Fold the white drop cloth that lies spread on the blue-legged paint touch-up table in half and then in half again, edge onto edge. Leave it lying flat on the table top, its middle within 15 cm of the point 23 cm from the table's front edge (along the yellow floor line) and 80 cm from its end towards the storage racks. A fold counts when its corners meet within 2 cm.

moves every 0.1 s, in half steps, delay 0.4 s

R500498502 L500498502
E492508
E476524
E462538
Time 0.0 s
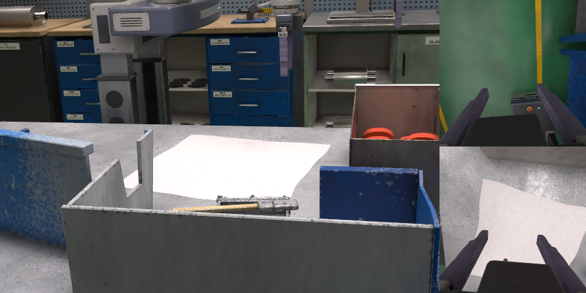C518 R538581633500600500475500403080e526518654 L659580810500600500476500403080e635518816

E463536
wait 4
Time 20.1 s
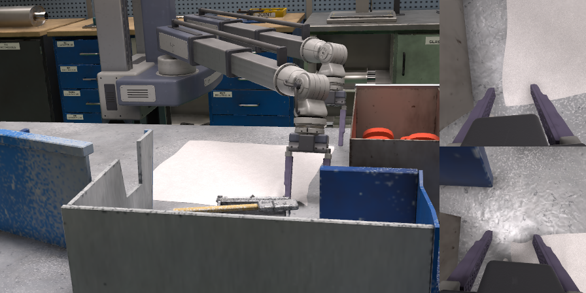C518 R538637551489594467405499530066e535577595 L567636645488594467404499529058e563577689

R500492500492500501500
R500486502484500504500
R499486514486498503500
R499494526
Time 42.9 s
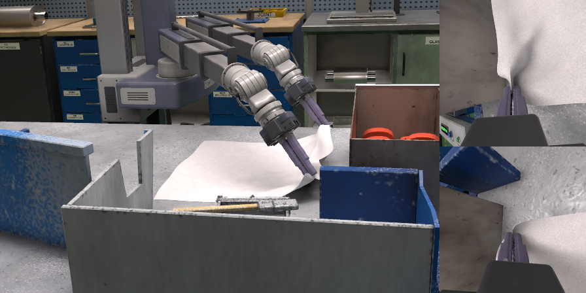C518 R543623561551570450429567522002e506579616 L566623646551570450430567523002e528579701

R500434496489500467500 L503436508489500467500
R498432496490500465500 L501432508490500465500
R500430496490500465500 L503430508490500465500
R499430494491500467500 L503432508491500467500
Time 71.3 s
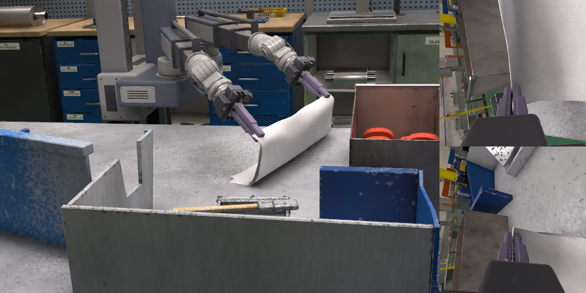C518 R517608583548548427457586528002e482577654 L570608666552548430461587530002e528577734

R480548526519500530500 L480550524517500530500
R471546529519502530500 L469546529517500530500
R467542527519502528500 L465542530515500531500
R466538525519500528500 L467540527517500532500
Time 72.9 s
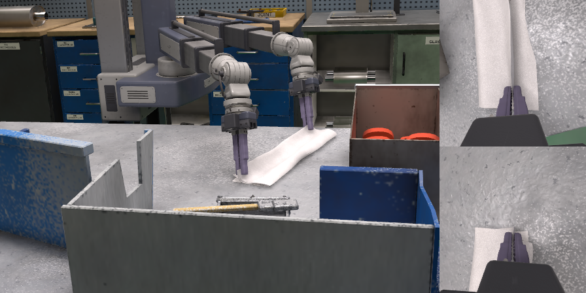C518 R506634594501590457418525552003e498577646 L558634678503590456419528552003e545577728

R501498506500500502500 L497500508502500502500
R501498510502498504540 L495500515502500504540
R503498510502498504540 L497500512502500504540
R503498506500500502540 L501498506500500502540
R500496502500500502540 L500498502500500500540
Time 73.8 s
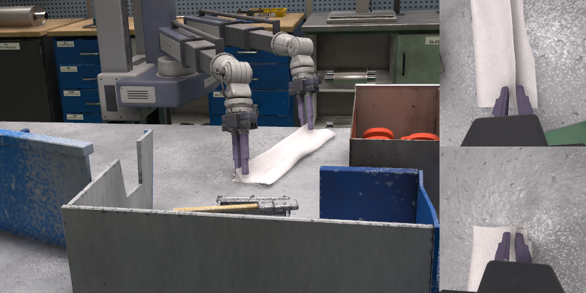C518 R506635596499591458418523552012e499577646 L558634679501590457419526552017e545577729

hold
hold
hold
hold
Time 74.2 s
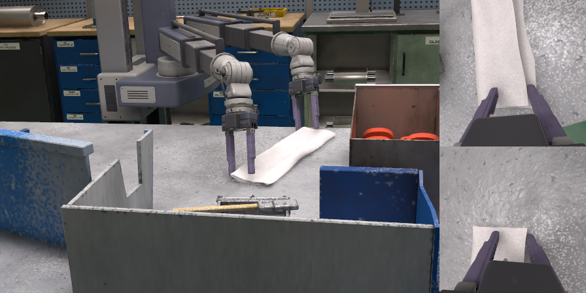C518 R506634596499591458418523552048e499577646 L558634679501590457419526552053e545577729

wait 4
R500492502 L498492502
R500478502e500482498 L498480502e498482500
R500462502e500466500 L500462502e500466500
R500448502e500456502 L502448502e500456502
R500444502e500452502 L500444502e500452502
R500450502e500454498 L500452500e500454498
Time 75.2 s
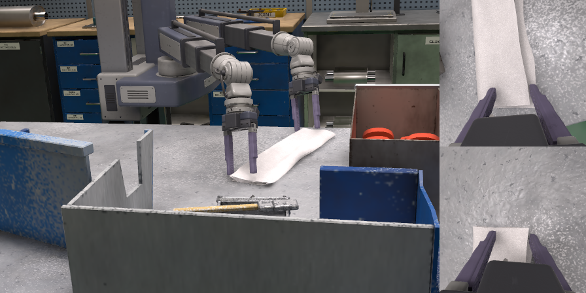C518 R506634596499591458418523552054e499577646 L558634679501590457419526552055e545577729

R500464500e500468496 L500466500e500468496
hold
hold
hold
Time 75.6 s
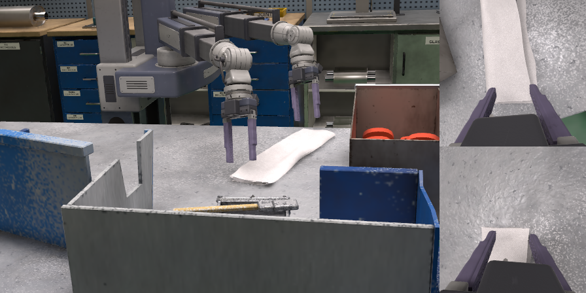C518 R506625596499591458418523552054e499569647 L558624680501590457419526552055e545569729

hold
hold
R523490528495500509500 L499492492495500511500
R544486554490502519497 L496488484492502521500
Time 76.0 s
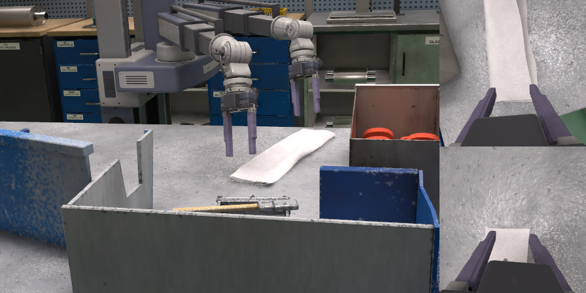C518 R506622596499591458418523552054e499565646 L558622679501590457419526552055e545565729

R557480569488502525500 L498484480490502525500
R553478567488504525500 L496482478488502525497
R553476567488504523500 L496478476488502525500
R553474567488502523500 L494476479488504525496
R553472565488502523500 L496474480490504525500
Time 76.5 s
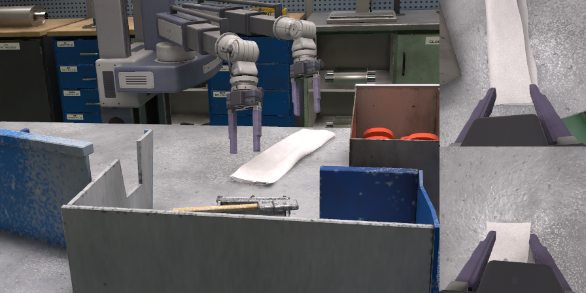C518 R510621600494589455417520551054e505565652 L557621678495589455417522552055e548565728

R551470563488502523500 L496472478490502525500
R546470558490502521500 L496472480490502523500
R537474549492502517500 L497476486492502519500
R523484530495502511500 L497484492
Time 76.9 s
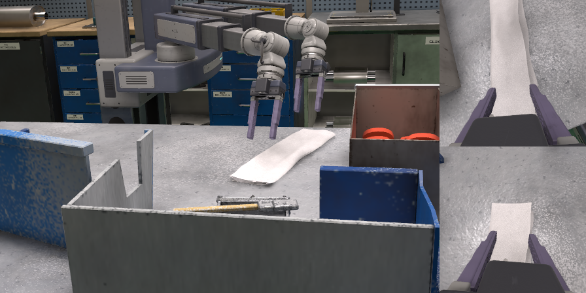C518 R520617614478583448415510552051e521565668 L556617673479583449415511552055e556565727

hold
hold
L500496502
hold
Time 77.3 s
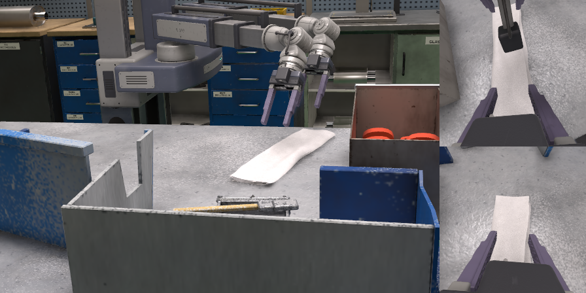C518 R530612625466574443415501553051e535565681 L556613669466576444415501553051e563565725

hold
L500496502500500500500
hold
hold
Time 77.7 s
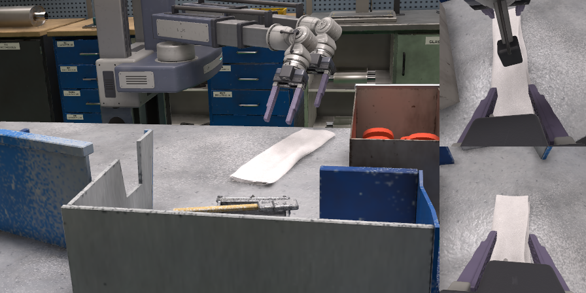C518 R531611626464573442415500553051e537565682 L555612668465575444415500553051e564565725

R500502502 L500502502
R500514502e500518500 L500514502e500518500
R500532502e500534500 L500532502e500534500
R500548502e498544498 L500548502e498544498
R500556502e498550496 L500556502e498550496
R500554502e498548496 L500554502e498548496
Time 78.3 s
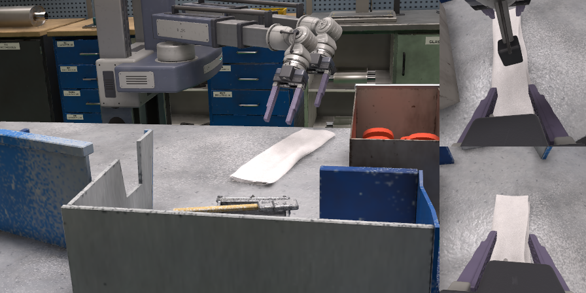C518 R531611626464573442415500553051e537565682 L556612668465575444415500553051e564565725

R500548502e500548500 L500548502e500548500
R500534502e502542504 L500534502e502542504
R500516502
hold
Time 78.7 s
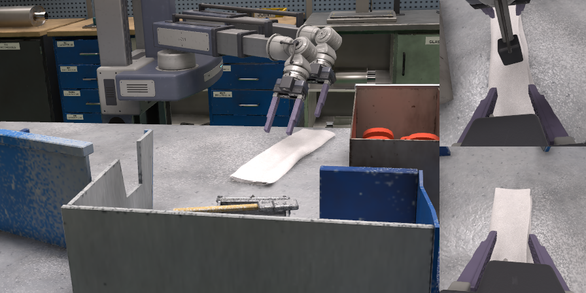C518 R531620626465574443415500553051e536573681 L556621668465575444415500553051e564573724

hold
hold
hold
R496512504508500495500 L498510502506500495500
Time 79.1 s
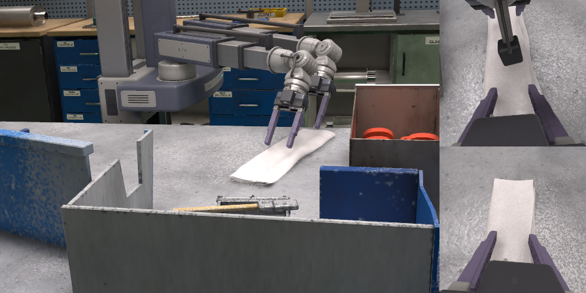C518 R531628626464573442415500553051e537581682 L556628668465575444415500553051e564581725

R495524507515500490500 L498520502513500491500
R491530507519500488500 L496526502519500488500
R489526509521500488500 L496524504519500488500
R491524507519500488500 L497522506517500490500
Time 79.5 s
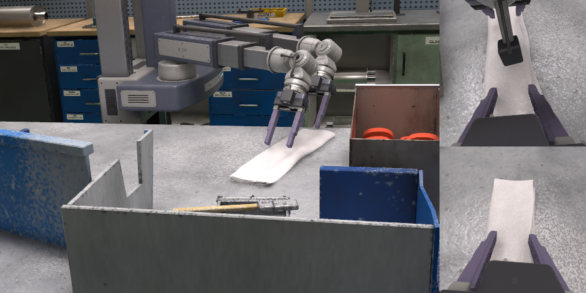C518 R531627627464574442415500553051e537581682 L556628668465575444415500553051e564581725

R495520507515500488500 L496518504515500490500
R498514504511500491500 L498512502511500493500
R498508502508500495497 L498508502508500495500
R500502500506500497500
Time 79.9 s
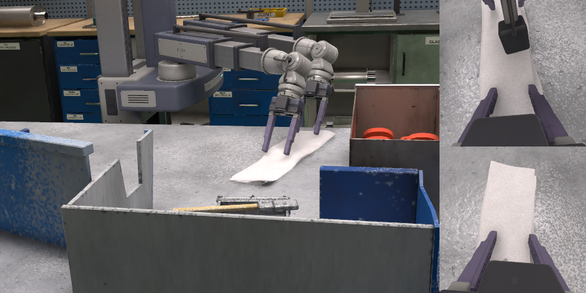C518 R529633628470583453415500553051e533581678 L555634669471584453415500553051e561581720

R500500502 L500500502502500498500
L500500502500500500497
L500498500500500500500
hold
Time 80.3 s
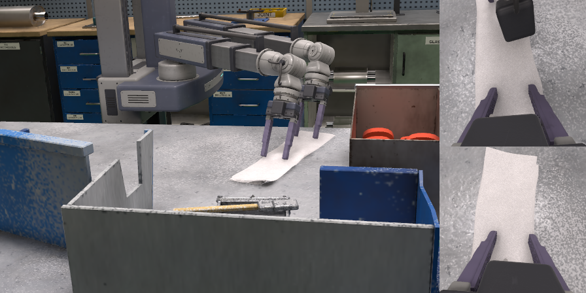C518 R528636628475588459415501553050e529581674 L555636669475588460415500553051e558581717

hold
hold
L500498502
hold
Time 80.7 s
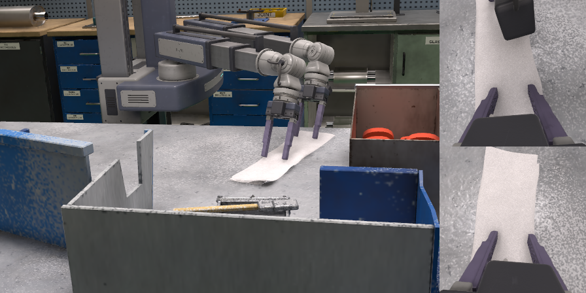C518 R528636628476588460415501553049e529581674 L554636669475588460415500553048e558581716

hold
L500498500500500500503
R498498502500500502500
R496490496495500507500
R493476491485500512500 L500500502
R481468474479500514500 L500500502502500500500
R465466453479500514500
R451474433485500510500
R448484427
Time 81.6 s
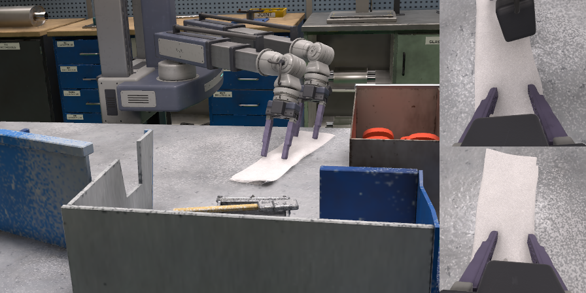C518 R528636628474587457415501553048e529581674 L554636669475588460415500553050e558581716

R451492431496500502500
R458498442500500500500
R472500461
R488498483
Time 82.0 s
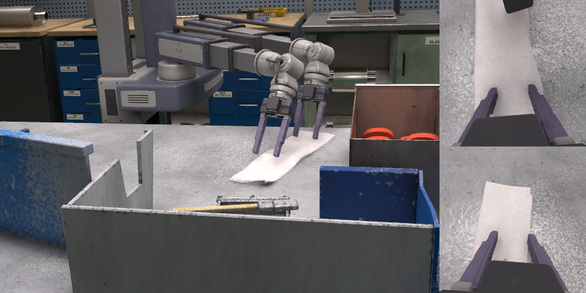C518 R520630617468578447415501553048e528581673 L554637669475588460415500553050e558581716

hold
hold
hold
hold
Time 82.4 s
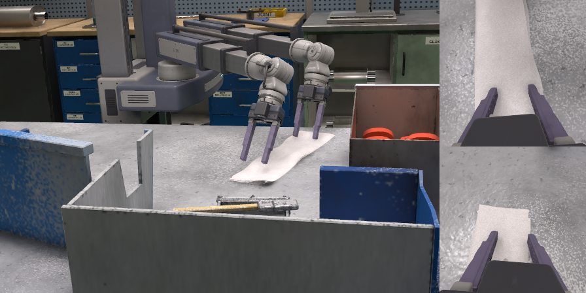C518 R513631607468579447415501553048e521581662 L554637669475588460415500553050e558581716

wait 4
R462498504507500509486
R426498507514500519471
R420506506522502518500
R444514502525502512467
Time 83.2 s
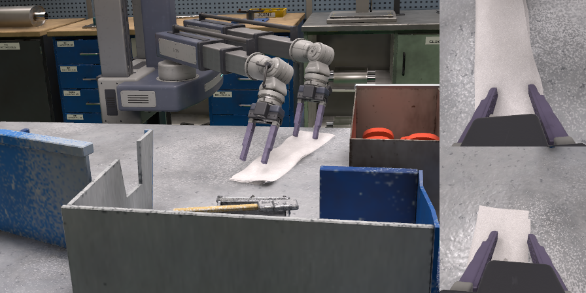C518 R513630607467578447415501553048e521581662 L554637669475588460415500553050e558581716

R470518497524504504500
R488516497520504498500
R500510500512502497500
R500502502506500499500
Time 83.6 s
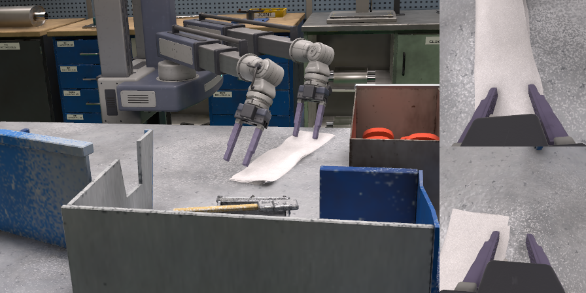C518 R501631607460580456416487552039e516581659 L554637669475588460415500553050e558581716

R500498502
hold
hold
R500504500504502498500
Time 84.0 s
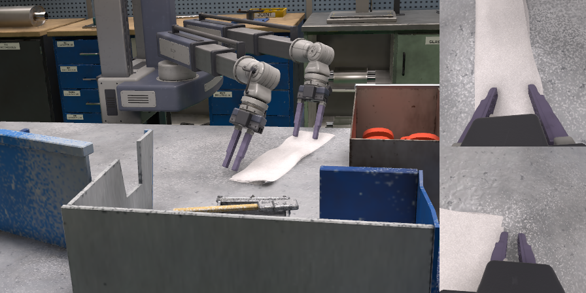C518 R498634607459585466417481552015e514581651 L554637669475588460415500553050e558581716

R502508500509504493500
R502510500509502493500
R502506500508502495500
R500502498
R497502494 L500500500500500500497
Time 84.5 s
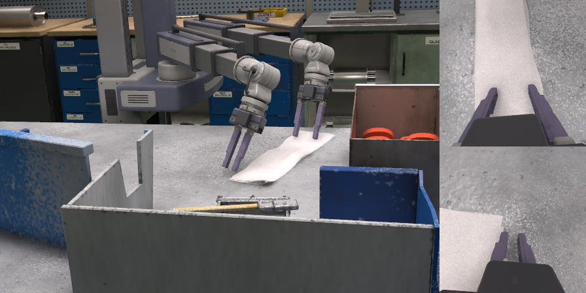C518 R498635607459585467417480552015e513581650 L554637669475588460415500553050e558581716

R493502491
R491502487
R490502485
R490500485
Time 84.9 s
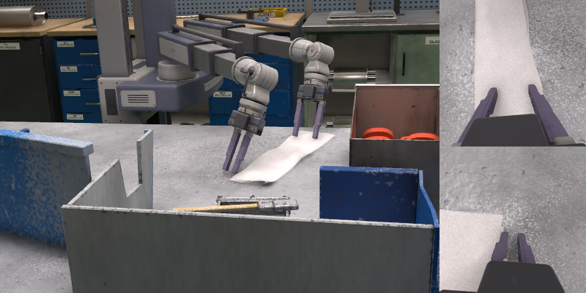C518 R498636606462588472417481552014e512581647 L554636669475588460415500553051e558581716

hold
hold
hold
L502502500500500500503
